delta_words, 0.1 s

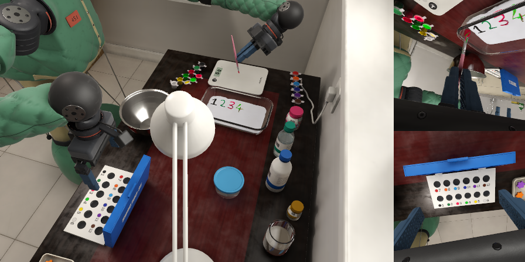R -216 570 386, 0 100 0, -21 0 -98, 110. L 146 636 874, -75 62 -24, 30 0 -95, 5. Camera 804, -1 76 64, 100 1 0

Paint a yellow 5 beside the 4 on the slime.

R right 1 down 1 tipaway 0 L right 33 down 20 near 8 tipright 1 close 5
